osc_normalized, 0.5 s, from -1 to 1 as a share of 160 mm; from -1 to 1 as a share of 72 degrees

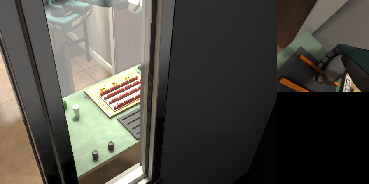R 639 371 4, -2 -31 -95, 58 77 -27, 18, tips 15 16 124, 20 47 121, 4 50 122. Base. Camera 1104 -1374 1257, -29 69 -66, 92 39 1

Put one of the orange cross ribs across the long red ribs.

[-0.001, -0.004, -0.001, -0.003, 0.000, 0.002, 1.00, 0.000, 0.123, 0.001, -0.001, -0.025, -0.021, 0.000, -0.028, -0.025, 0.000, 0.000, 0.000]
